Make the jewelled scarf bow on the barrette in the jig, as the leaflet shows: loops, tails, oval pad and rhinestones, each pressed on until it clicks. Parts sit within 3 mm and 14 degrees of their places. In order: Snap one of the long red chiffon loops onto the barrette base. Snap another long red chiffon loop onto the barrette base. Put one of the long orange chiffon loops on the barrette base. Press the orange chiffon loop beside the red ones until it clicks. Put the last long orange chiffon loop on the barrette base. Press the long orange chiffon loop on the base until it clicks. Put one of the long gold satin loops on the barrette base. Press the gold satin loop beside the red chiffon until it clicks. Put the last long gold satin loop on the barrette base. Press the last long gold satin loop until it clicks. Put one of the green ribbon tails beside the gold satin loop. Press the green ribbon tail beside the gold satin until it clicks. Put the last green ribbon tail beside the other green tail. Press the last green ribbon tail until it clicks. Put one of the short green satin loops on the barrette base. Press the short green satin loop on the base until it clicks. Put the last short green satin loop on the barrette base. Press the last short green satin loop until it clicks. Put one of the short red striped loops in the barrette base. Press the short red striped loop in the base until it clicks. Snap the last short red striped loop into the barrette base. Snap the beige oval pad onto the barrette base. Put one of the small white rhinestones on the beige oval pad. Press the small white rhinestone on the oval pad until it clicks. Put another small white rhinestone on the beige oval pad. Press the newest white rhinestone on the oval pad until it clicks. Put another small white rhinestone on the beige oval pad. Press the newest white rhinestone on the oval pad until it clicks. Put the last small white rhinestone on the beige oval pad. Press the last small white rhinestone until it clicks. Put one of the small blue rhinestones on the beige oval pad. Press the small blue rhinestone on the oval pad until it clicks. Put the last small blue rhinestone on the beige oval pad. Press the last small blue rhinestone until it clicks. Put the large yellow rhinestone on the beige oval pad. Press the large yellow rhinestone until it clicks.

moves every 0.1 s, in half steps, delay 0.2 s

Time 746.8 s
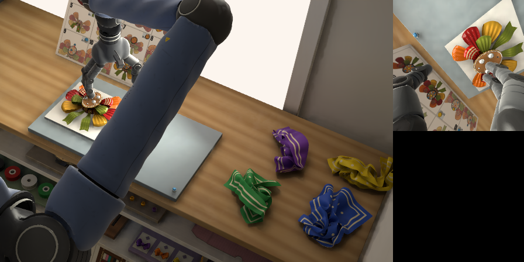C547 R469829610502600501408502461120t500428677i515570678m485571678e526700525

hold
R498498498
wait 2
R498494498
R498490498
R498488500
R496490501
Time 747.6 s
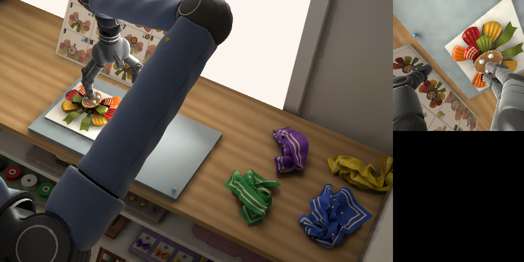C547 R469829610502600501408502461120t500428677i515570678m485571678e526700525

R493488506
R492488508
R492490510
R490494512
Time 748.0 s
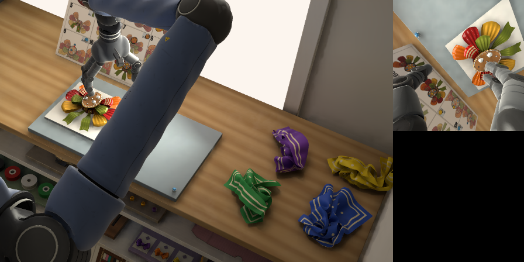C547 R469827611502600501408502461120t500428677i515570678m485571678e525699525

R492498510
R493500506
hold
hold
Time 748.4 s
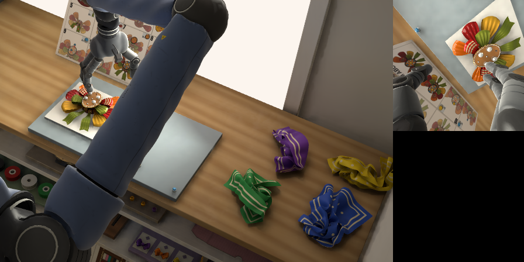C547 R468826613502600501408502461120t500428677i515570678m485571678e523699527

hold
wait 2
R498500498
R498504498
R498506498
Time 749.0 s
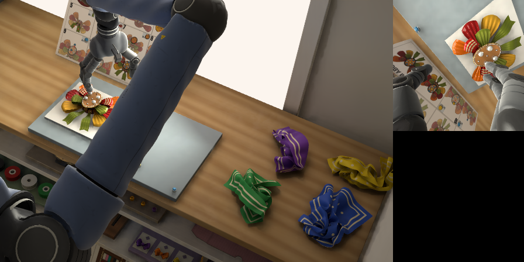C547 R468826613502600501408502461120t500428677i515570678m485571678e523699527

R498506500
R498504500
R500504498
R500504498i500499501
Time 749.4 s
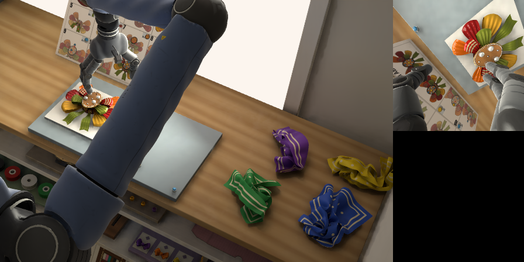C547 R468828613502600501408502461120t500428677i515571678m485571678e523700527

R498506498
R498506498
R498508498
hold
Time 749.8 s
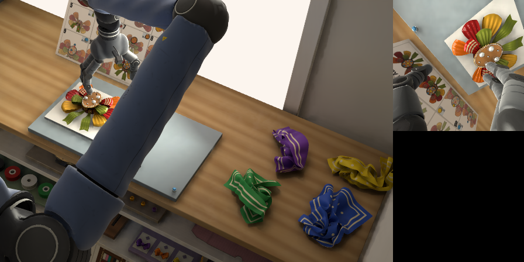C547 R468828613500600501408501461120t500428677i515571678m485571678e524701527

Ri500498501
hold
hold
R498500498
R498496498
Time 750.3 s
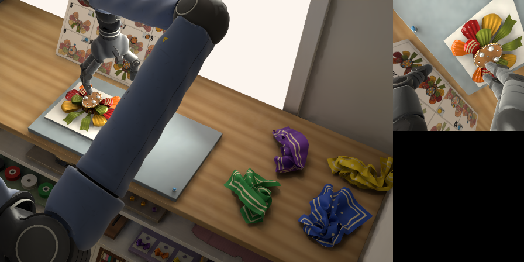C547 R468829613500600500408500461120t500428677i515571678m485571678e524701527

R498490498
R500484498i500498501
R503478497
R512476497i500501500e498484490
